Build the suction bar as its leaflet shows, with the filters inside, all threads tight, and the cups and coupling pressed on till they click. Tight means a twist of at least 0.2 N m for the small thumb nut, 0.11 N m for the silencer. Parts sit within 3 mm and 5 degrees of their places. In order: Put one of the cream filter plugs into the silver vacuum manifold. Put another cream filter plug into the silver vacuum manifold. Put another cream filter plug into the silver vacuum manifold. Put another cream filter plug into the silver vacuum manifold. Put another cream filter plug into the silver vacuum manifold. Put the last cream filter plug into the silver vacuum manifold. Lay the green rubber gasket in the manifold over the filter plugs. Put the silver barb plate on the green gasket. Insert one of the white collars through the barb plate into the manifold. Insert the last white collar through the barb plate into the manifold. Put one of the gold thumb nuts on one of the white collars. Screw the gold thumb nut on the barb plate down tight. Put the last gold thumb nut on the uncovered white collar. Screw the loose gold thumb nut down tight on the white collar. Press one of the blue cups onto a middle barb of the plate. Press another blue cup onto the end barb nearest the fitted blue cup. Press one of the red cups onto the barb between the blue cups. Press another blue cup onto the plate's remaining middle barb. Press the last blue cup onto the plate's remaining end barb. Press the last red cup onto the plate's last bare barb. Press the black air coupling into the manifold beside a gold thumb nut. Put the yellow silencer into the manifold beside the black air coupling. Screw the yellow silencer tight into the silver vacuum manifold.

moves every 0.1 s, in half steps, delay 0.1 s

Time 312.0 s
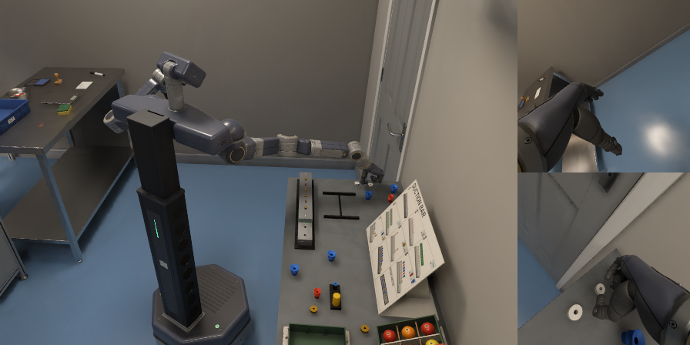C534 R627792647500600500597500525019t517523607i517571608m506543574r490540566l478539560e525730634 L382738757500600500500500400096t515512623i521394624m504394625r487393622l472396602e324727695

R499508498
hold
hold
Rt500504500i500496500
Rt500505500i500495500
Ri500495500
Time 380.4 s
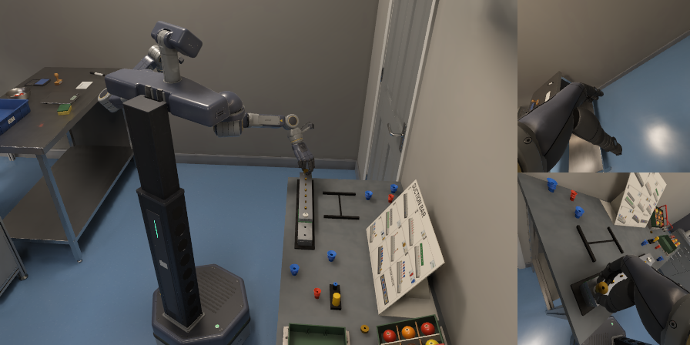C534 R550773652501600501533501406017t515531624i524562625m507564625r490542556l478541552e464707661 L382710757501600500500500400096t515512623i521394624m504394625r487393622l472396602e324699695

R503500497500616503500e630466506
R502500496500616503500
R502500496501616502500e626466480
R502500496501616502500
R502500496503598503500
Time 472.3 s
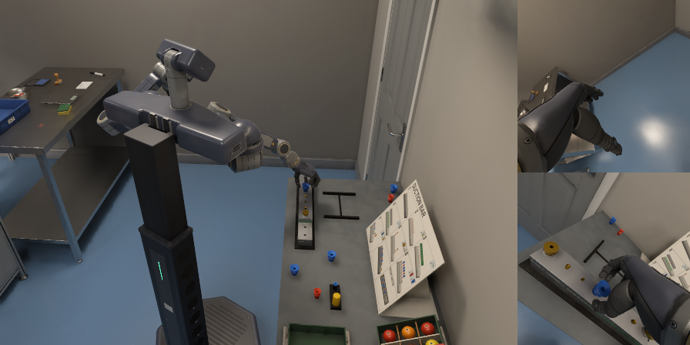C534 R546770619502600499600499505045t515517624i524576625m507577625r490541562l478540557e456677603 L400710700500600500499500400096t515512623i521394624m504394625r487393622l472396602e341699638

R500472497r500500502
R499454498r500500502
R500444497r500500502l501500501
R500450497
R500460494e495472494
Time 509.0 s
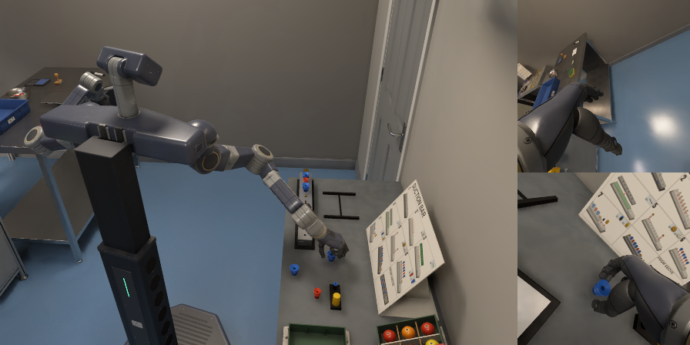C534 R563786529500600500600500507045t515517625i524576625m506577625r490540566l479539560e495714583 L324710674500600500525500403096t515512623i521394624m504394625r487393622l472396602e284699599

Rt500513500i500488500m500488500
Rt500513500i500488500m500488500
Rt500511500i500489500m500489500
Rt500502499i500500499m500499499
Rt501507497i499500498m500498497r500501498l500500498
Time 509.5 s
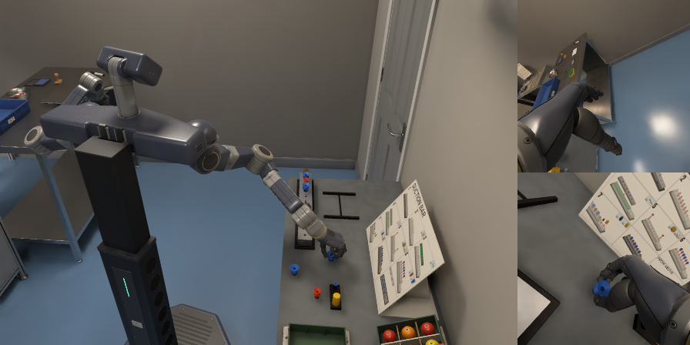C534 R563786529500600500600500507024t515526626i524564626m506566627r490540566l479539560e495714583 L324710674500600500525500403096t515512623i521394624m504394625r487393622l472396602e284699599

Rt502512496i499499498m500497497r500500497
Rt501510497i499497499r500500497l501500497
R500490503t500509497i499494499m500493498r500500497
R498474510r500500497l501500498
R494462529t500508498r500500497l500500498e487472530
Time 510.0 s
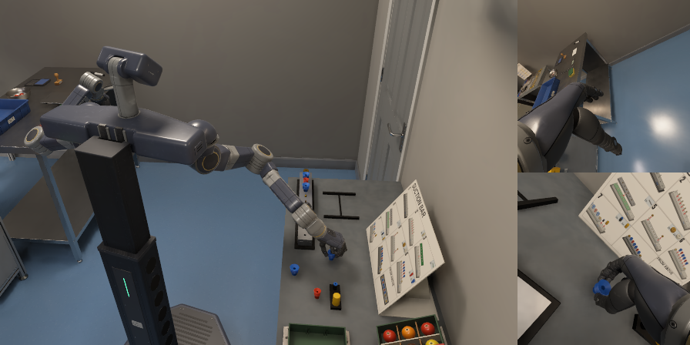C534 R562784530500600500600500507022t515529624i523565625m507565625r490540562l479539556e494712585 L325710674500600500525500403096t515512623i521394624m504394625r487393622l472396602e284699599

R487456554t500509498r500500497l500500498e470462548
R481454575e454456559
R479458588i500497500m499496499r500501497l500501498e442454561
R480460592e435454557
R479460591500502500500e434448550
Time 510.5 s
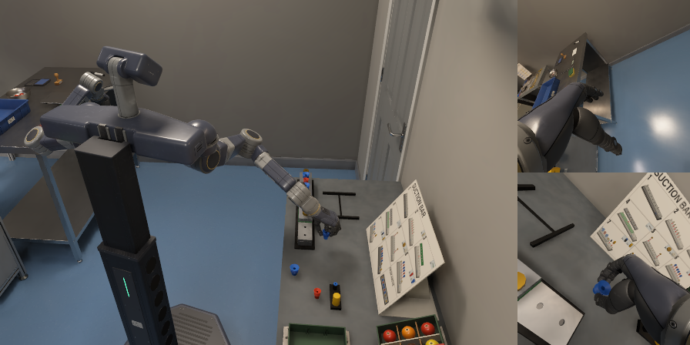C534 R558772551501600500600499507021t515529624i524565625m506565625r491541558l479540553e481701599 L324710674500600500525500403096t515512623i521394624m504394625r487393622l472396602e284699599

R479462591t500509498i499495499m500494498r499501499l500501498e435442544
R480462592e437440537
R478466594e436442530
R478474596t500510498r500501499e438442523
R480482598
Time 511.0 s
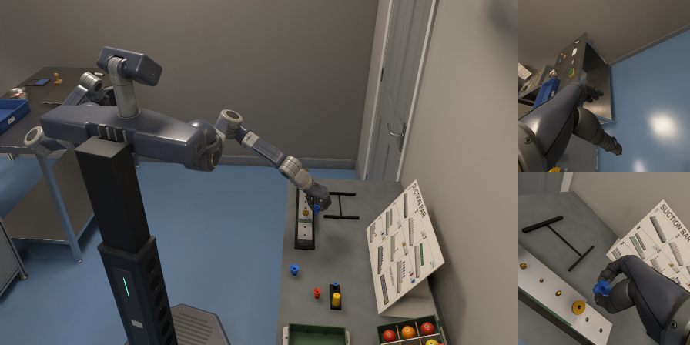C534 R552763577501600500600499506020t515529624i523564625m506565625r490542556l478541551e463685609 L324710674500600500525500403096t515512623i521394624m504394625r487393622l472396602e284699599

R480492598501502502500
R480498598
R480500595
R483506581e474478501
R488514559e484498500
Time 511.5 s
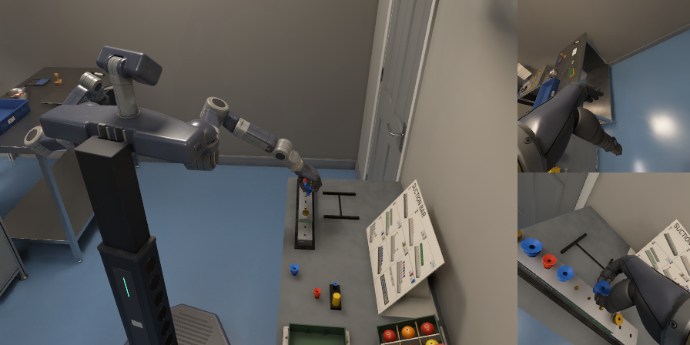C534 R546762604500600500600500505020t515530624i523564625m506565625r490542556l478541551e453675610 L324710674500600500525500403096t515512623i521394624m504394625r487393622l472396602e284699599

R492516534e490508501
R496508511e493506501
Re500504500
R502502496500500500500
R502500496
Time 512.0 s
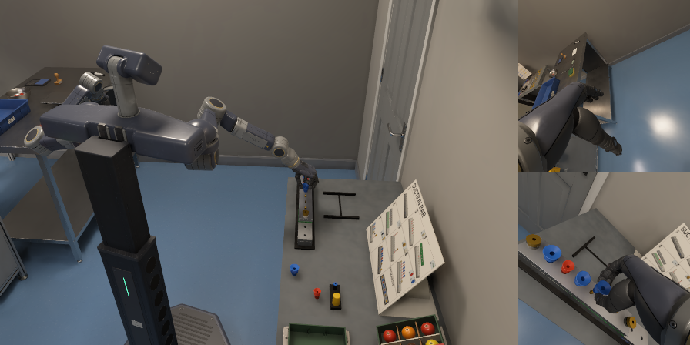C534 R545764609500600500600500505020t515530624i523564625m506565625r490542556l478541551e451677610 L324710674500600500525500403096t515512623i521394624m504394625r487393622l472396602e284699599

hold
R500504497503500500500t499509497r500501500
R502512496506500500500
R503516495
R505516496e508508501
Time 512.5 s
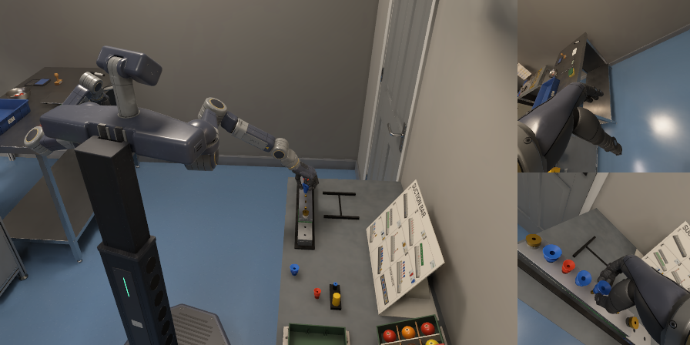C534 R545766609500600502600500505020t514530624i523564625m506565625r490543556l478541551e452678610 L324710674500600500525500403096t515512623i521394624m504394625r487393622l472396602e284699599

R502518496e511504501
R500518497e506506500
R500512497e504510499
Re500506500
hold
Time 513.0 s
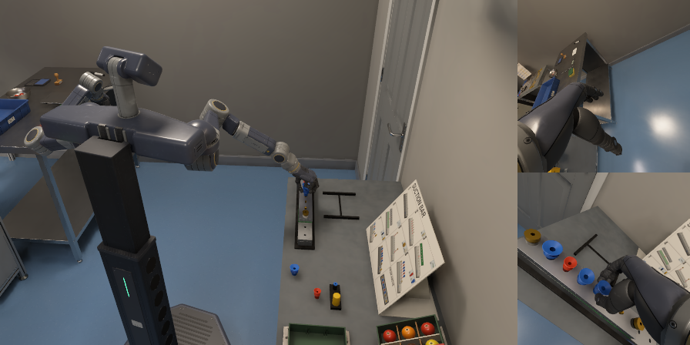C534 R545770609500600502600500505020t514529624i523564625m506565625r490543556l478541551e453679610 L324710674501600500525500403096t515512623i521394624m504394625r487393622l472396602e284699599

R500502497
R500502497
R500502497t502521494i499490497m500489496r500500501l500500501
R500504497t504534487i498484494m499482493
R500508497t505540482i497480492m499479490
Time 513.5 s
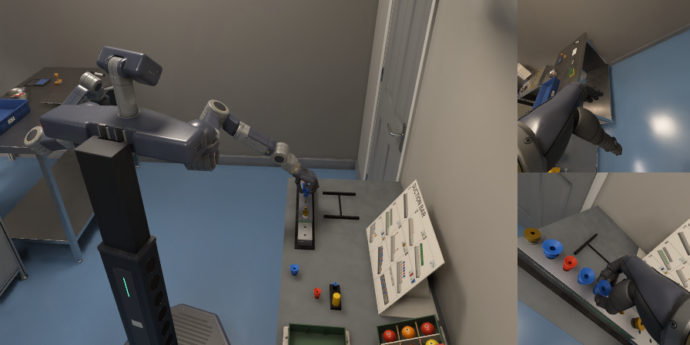C534 R545770609500600502600500505022t514528624i524564625m506566625r490543557l478541552e453680610 L324710674500600500525500403096t515512623i521394624m504394625r487393622l472396602e284699599

R500510497m499478490r500500499
R502512496t505540481i497480492l500500499
R502514496
R502520496
R502526496
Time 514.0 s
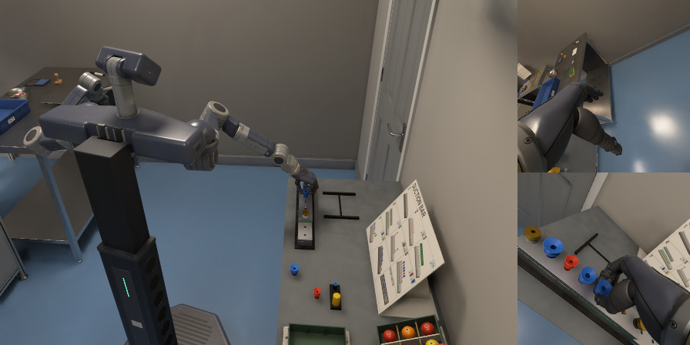C534 R545772609501600502600499505021t514529624i524564625m505565625r490543556l478541551e454681610 L324710674501600500525500403096t515512623i521394624m504394625r487393622l472396602e284699599

R502526496
hold
R500524497
hold
R499524496500500503500
hold
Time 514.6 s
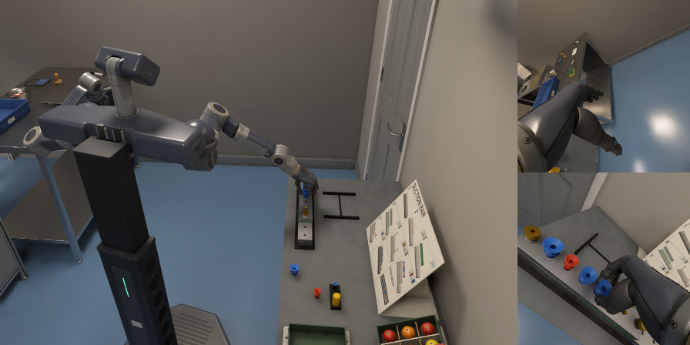C534 R545772609502600503600498505021t514528624i524563625m505564624r490543556l478541551e454682610 L324710674501600500525500403096t515512623i521394624m504394625r487393622l472396602e284699600

hold
R499514496t505536485i497484494m500483493
R499506496t505533487i498486495m500485494
R500498497t504530489i498487496m500486495
R499490496t504528490i498488496m500487495
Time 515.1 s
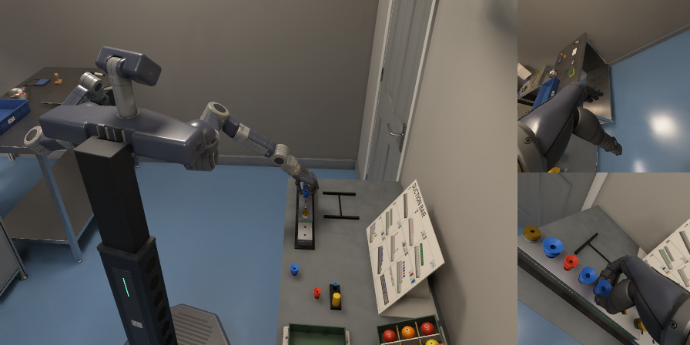C534 R545772609500600502600500505022t514527624i524563625m506565625r490543556l478541551e454681610 L325710674500600500525500403096t515512623i521394624m504394625r487393622l472396602e284699600

R499490496t503527491
Rt503526491i498488496m500487495
Rt503525492i498489497
Rm500488496
Rt502519495i499492498m500491497
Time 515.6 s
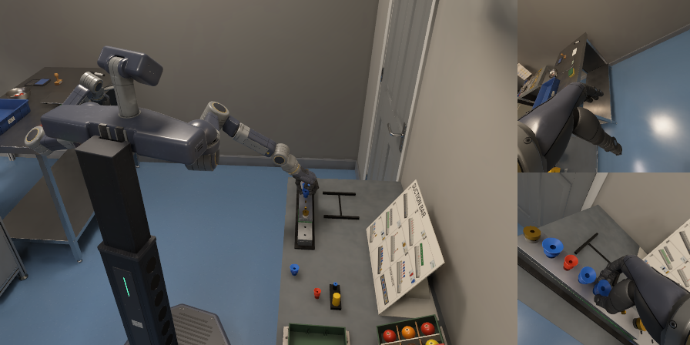C534 R545771609500600502600500505023t514527625i524564626m507565626r490543556l478541551e453681610 L324710674500600500525500403096t515512623i521394624m504394625r487393622l472396602e284699599

Rt500506499i500497499m500497499
Rt500499500i500500499m500500499
Rt500498500i500502500m500502500
Rt500497500i499503500m500503500
Rt500497499i500504500m500504500
Rt500491499i499511499m500510499r500500503l501499504
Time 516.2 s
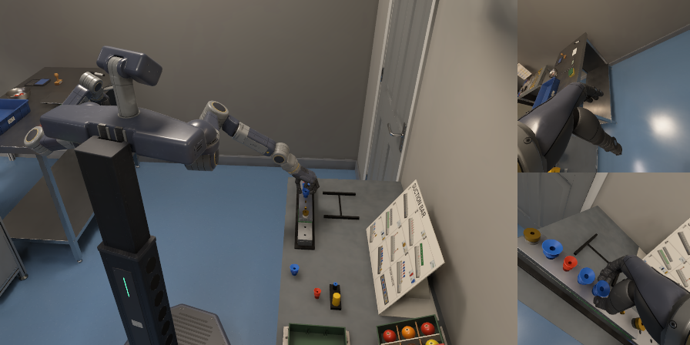C534 R545770609501600502600499505031t514523625i524568625m507569626r490543556l478541551e453680610 L324710674501600500525500403096t515512623i521394624m504394625r487393622l472396602e284699599

Rt501493500i500509500m500508500r500499504l500499503
Rt501496500i500506500m500505500r500498507l501498506
Rr500499504l500500503
R500498497r499501503l500500503e503492500
R499484493r500500502l500500502e503486500
